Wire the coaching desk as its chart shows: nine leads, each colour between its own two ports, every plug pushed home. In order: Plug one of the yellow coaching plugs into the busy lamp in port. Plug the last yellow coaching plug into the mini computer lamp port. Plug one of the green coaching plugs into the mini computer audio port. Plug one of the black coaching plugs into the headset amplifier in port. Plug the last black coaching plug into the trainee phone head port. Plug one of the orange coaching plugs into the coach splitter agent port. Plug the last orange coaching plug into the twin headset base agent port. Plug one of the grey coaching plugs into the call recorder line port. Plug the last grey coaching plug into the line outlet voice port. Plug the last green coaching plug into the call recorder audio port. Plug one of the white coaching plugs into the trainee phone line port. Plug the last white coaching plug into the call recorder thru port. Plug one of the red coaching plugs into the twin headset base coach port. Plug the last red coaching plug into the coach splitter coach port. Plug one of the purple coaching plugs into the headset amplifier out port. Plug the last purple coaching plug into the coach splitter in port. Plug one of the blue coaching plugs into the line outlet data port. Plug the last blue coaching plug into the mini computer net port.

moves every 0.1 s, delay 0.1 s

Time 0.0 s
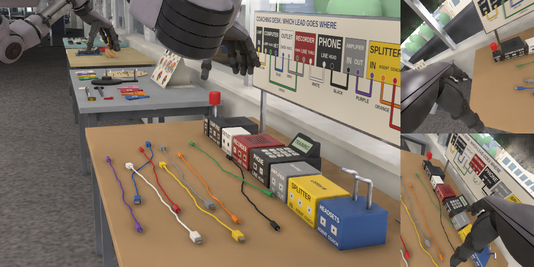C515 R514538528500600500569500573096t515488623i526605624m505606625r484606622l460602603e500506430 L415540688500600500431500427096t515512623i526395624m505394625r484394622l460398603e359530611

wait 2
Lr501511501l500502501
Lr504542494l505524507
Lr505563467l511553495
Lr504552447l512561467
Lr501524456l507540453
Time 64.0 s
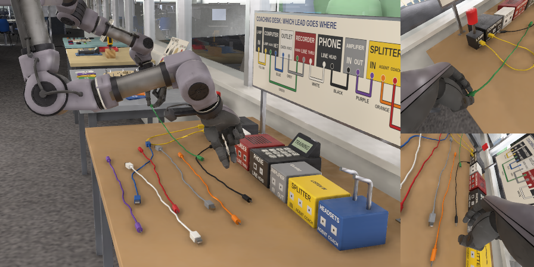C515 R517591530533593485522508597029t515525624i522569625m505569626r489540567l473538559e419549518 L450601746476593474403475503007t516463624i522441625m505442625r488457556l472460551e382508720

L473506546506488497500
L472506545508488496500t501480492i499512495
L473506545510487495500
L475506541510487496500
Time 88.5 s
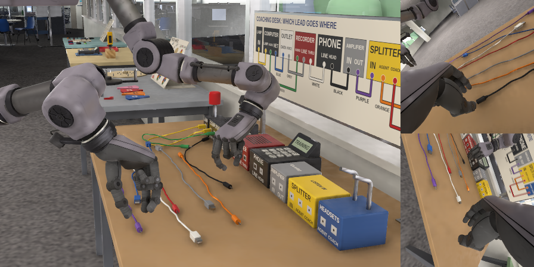C515 R473591460521593470568508573029t515525624i522569625m505569626r489540567l473538559e383549500 L520605567503600502586497551029t515475625i522431626m505431625r489460566l473462559e468537599

hold
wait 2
L499504501500501500500t500495500i500505500m500504500
L498509502500502500500t501495499i500503499m500502499r500500499
L498516502500503500500t501486497i499507498m500506498r500500498l500500498
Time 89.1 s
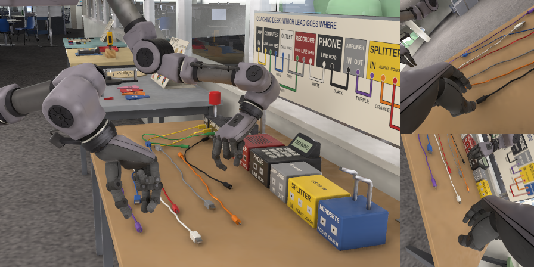C515 R473591460521593470568508573029t515525624i522569625m505569626r489540567l473538559e383549500 L520605567503600502586497551027t515474625i522432626m505432625r489460566l473462559e469537599

L498521502500503500500t500498500i500502500m500502500r500500499l500500501
L498521502500503500500t500496499i500503500m500502500l500500499
L499517502t501491497i500506499m500505499r500500498l500500498
L500515501t500503500i500499500m500500501r500500501l500500501
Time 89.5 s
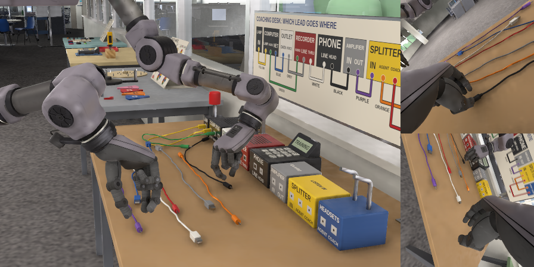C515 R473591460521593470568508573029t515525624i522569625m505569626r489540567l473538559e383549500 L519613568503600502588497547015t515467624i522437625m505436625r489460565l473462559e471535598

L500513501m500499501l500500501
L499510501
L500506500t500504501
L500503500
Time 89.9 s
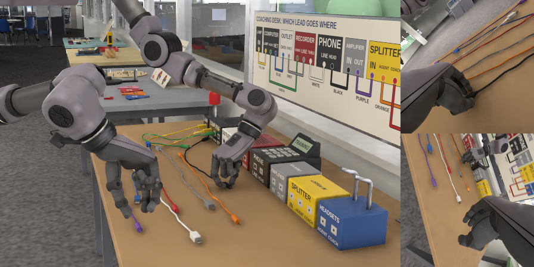C515 R473591460521593470568508573029t515525624i522569625m505569626r489540567l473538559e383549500 L519619569503600502588497547018t515469624i522437625m505437625r489460566l473462559e475532596

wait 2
L500501500
Lt500499500i500501500m500501500
Lt500495500i500504500m500505500
hold
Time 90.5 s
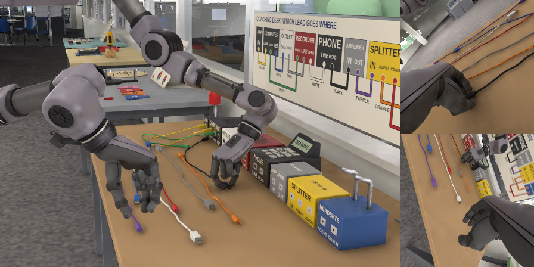C515 R473591460521593470568508573029t515525624i522569625m505569626r489540567l473538559e383549500 L519619569503600502588497547018t515470624i522437625m505437625r489460566l473462559e475532596

Li500504500m500505500
Lt500497500i500505500m500505500
Lt500501500m500501500
Li500505500m500499500
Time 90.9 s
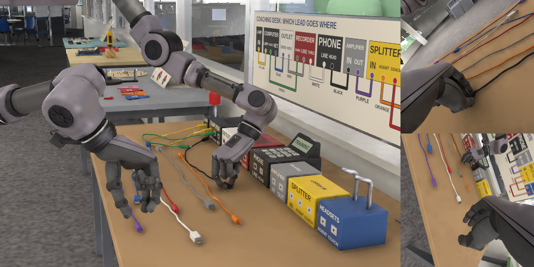C515 R473591460521593470568508573029t515525624i522569625m505569626r489540567l473538559e383549500 L519619569502600502588497547010t515466624i522440626m505442626r489460566l473462559e475532596

Lt500498499i500502499m500502499
Lt501489497i500505498m500506498r500500499l500500499
L500501501t502481494i499509496m500510496r500500497l500500497
Lt502477492i499511496m500511495
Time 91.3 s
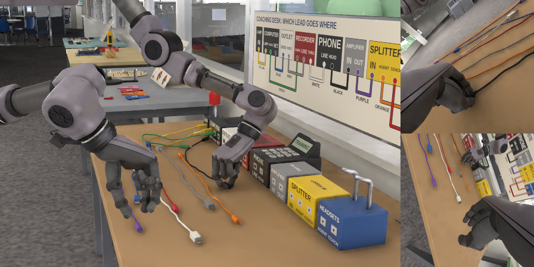C515 R473591460521593470568508573029t515525624i522569625m505569626r489540567l473538559e383549500 L519619569503600502588497547008t515466624i521442625m505443625r489460566l473462559e475532596

Li499511496r500500497
Lr500500497l500500498
Ll500500498
Lr500500497l500500498
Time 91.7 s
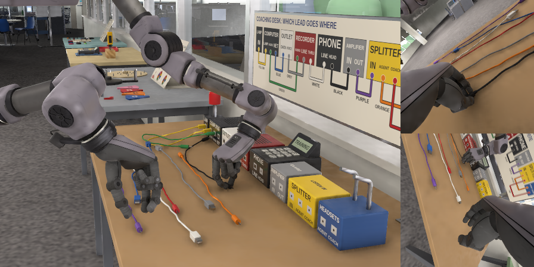C515 R473591460521593470568508573029t515525624i522569625m505569626r489540567l473538559e383549500 L519619569503600502588497547007t515464624i521442625m505443625r489460562l473462556e474532596

L500500500r500499497l500499498
L500496500
L499490501m500511495r500499497l500499498
L499481501500499500500
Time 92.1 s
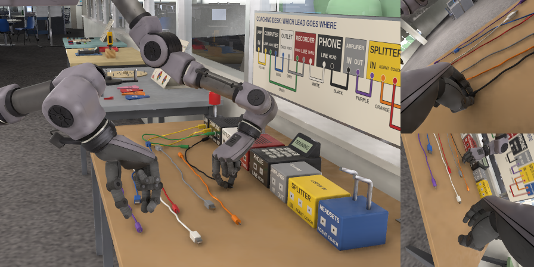C515 R473591460521593470568508573029t515525624i522569625m505569626r489540567l473538559e383549500 L519618569503600502588497547007t515464624i521442625m505443625r488459558l473462553e474533596

L499473501501497500500
L503473497503492501500m500511494r500499499l500499499
L507478491505486502500
L510484485504483501500
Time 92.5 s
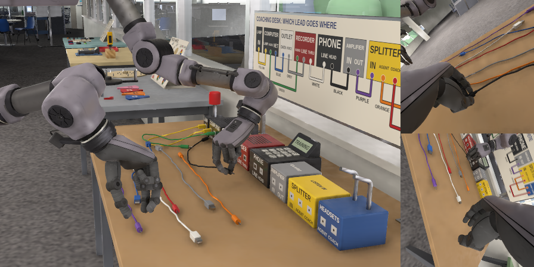C515 R473591460521593470568508573029t515525624i522569625m505569626r489540567l473538559e383549500 L519607568502600505584496554007t515464624i521442625m505443625r488458556l472461552e468537599

L511491483503483501500
L512496482502482500500
L514498481502482499500
L513500480501482499500
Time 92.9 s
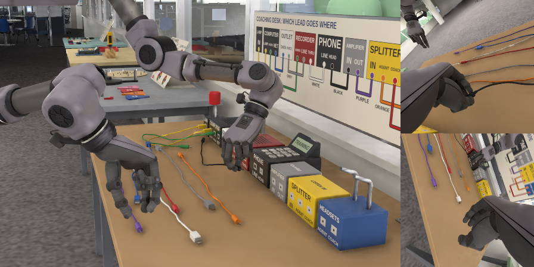C515 R473591460521593470568508573029t515525624i522569625m505569626r489540567l473538559e383549500 L524604561499600510567493574006t515464624i521442625m505444625r488458556l472460552e471535597

L513501480500482499500
L513502481499482498500
L513503481498482498500
L513504481497482498500
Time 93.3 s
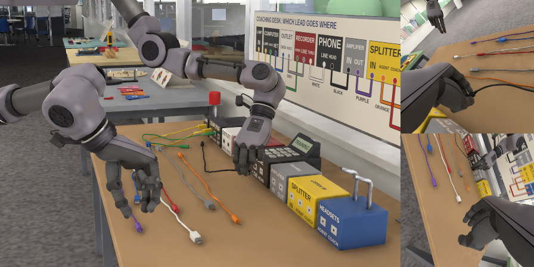C515 R473591460521593470568508573029t515525624i522569625m505569626r489540567l473538559e383549500 L531605552498600509541492591006t515464624i521442625m505444625r488458556l472460552e473532594

L513503482497484497500
L511503483497485497500
L509503486498487498500
L506502490498491499500
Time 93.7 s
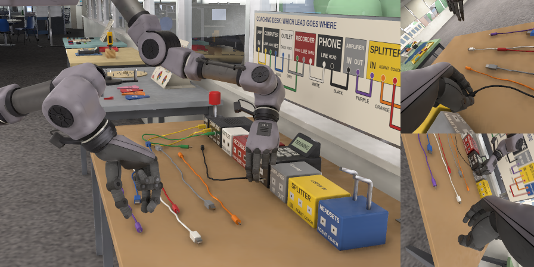C515 R473591460521593470568508573029t515525624i522569625m505569626r489540567l473538559e383549500 L535606545499600506522495597006t515464624i521442625m505444625r488458556l472460552e473531592

L505500494498495498500
L503501496499496499500
L502502496499496499500
hold
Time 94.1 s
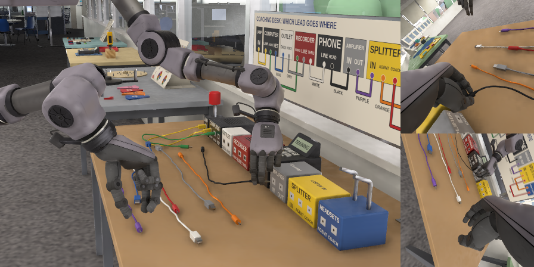C515 R473591460521593470568508573029t515525624i522569625m505569626r489540567l473538559e383549500 L537606542500600504513496599006t515464624i521442625m505444625r488458556l472460552e473531591

hold
hold
hold
B501500499
B508497490
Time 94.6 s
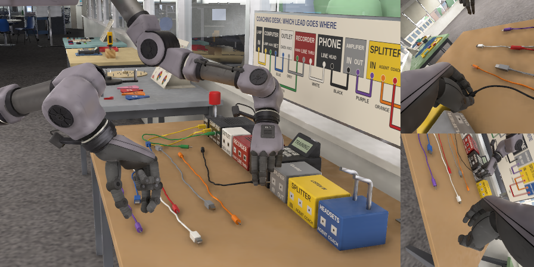C515 R473591460521593470568508573029t515525624i522569625m505569626r489540567l473538559e383549500 L537607542501600503512497599006t515464624i521442625m505444625r488458556l472460552e473531591

B521492473
B534486455
B543481443
B545480441
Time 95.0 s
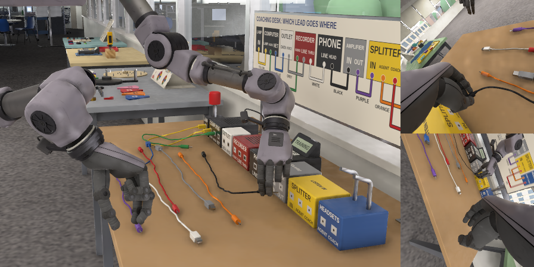C515 R469591445518593468575508566029t515525624i522569625m505569626r489540567l473538559e383550494 L541607520501600503522497598006t515465624i521442625m505444625r488458556l472460552e479532579

B542482445
B531487459
B518493476
hold
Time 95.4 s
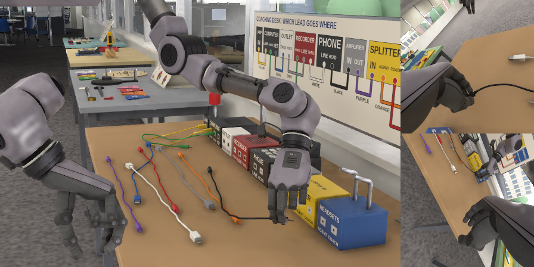C515 R460590420513593466584508554029t515525624i522569625m505569626r489540567l473538559e382549482 L542606484501600503536497593006t515464624i521442625m505444625r488458556l472460552e490531550

hold
hold
hold
hold
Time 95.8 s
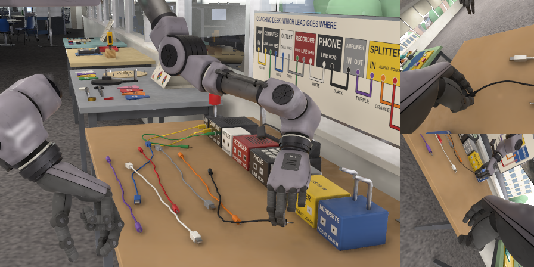C515 R459591421513593466584508554029t515525624i522569625m505569626r489540567l473538559e381549481 L542607485501600503536497593006t515465624i521442625m505444625r488458556l472460552e491531548

hold
hold
L499499504500498500500
L499499508499495500500
L498499514499493500500t503478491i499510496m500511494r500499500l500499499
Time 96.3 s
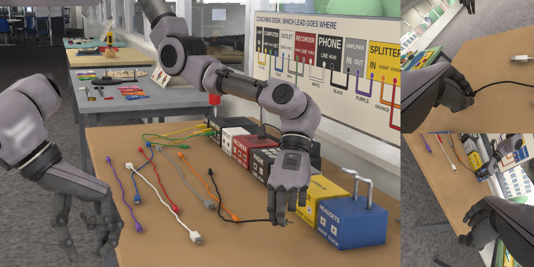C515 R460591421513593466584508554029t515525624i522569625m505569626r489540567l473538559e381549481 L542606485501600503535497594006t515464624i521442625m505444625r488458556l472460552e490532549

L497498517499491499500
L496496524499488499500
L494495531498485499500
L493495537497483498500
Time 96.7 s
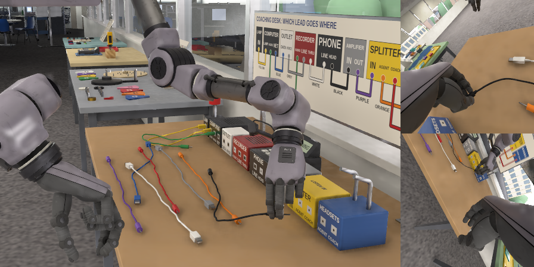C515 R460591421513593466584508554029t515525624i522569625m505569626r489540567l473538559e381549481 L541605492502600502522498598006t515464624i521442625m505443625r488457556l472459551e482541558

L493494541497483497500
L492493545496484497500
L492493549496484497500
L492493550495486497500
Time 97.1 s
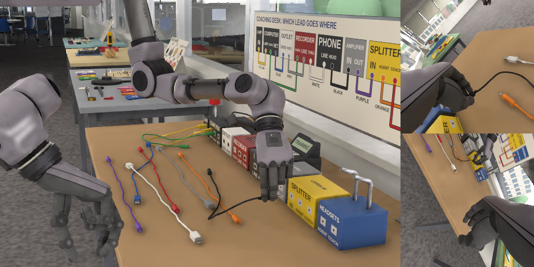C515 R460591421513593466584508554029t515525624i522569625m505569626r489540567l473538559e381549481 L537602512507600497494504600006t516464624i521442625m505443625r488457556l472459551e465551583

L492493551494488498500
L492492552493491499500
L492492551493494500500
L493493545493496501500
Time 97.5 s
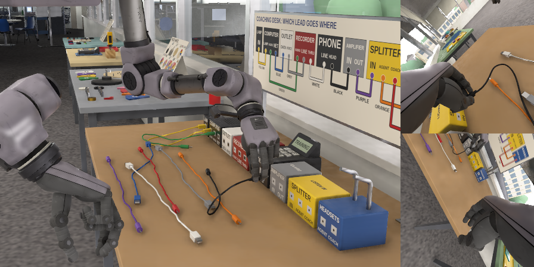C515 R459591421513593466584508554029t515525624i522569625m505569626r489540567l473538559e381549481 L534599531511599491479511597006t516464624i521442625m505444625r488457556l472459551e459551604

L494495539493498502500
L496496530494500503500
L498497521496500503500
L499498513497500502500
